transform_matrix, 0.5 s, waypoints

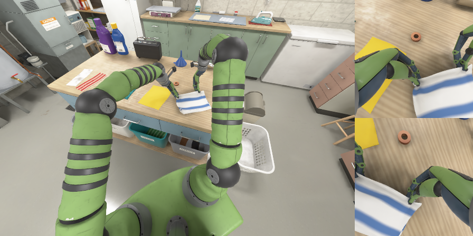R 578 -479 32, -57 14 -81, 80 -11 -58, 0, tips 15 32 146, 26 41 144, 7 45 144. L 599 -313 33, -45 -37 -81, -89 12 44, 0, tips 15 -32 147, 25 -42 144, 5 -43 144. Camera 40 -36 608, 53 -27 -80, -45 -89 0
right matrix: 0.165 0.805 -0.570 0.578 0.985 -0.106 0.136 -0.479 0.050 -0.584 -0.810 0.032; gripper: 0.000; thumb: 0.015 0.032 0.146; index: 0.026 0.041 0.144; middle: 0.007 0.045 0.144
left matrix: 0.065 -0.890 -0.451 0.599 -0.919 0.122 -0.374 -0.313 0.388 0.439 -0.810 0.033; gripper: 0.000; thumb: 0.015 -0.032 0.147; index: 0.025 -0.042 0.144; middle: 0.005 -0.043 0.144

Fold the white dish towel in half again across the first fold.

right matrix: 0.167 0.804 -0.571 0.580 0.985 -0.108 0.136 -0.482 0.047 -0.585 -0.810 0.030; thumb: 0.016 0.060 0.142; index: 0.018 0.026 0.136; middle: 0.006 0.035 0.139
left matrix: 0.065 -0.891 -0.450 0.602 -0.915 0.126 -0.382 -0.312 0.397 0.436 -0.807 0.032; thumb: 0.017 -0.060 0.143; index: 0.019 -0.028 0.136; middle: 0.005 -0.034 0.139
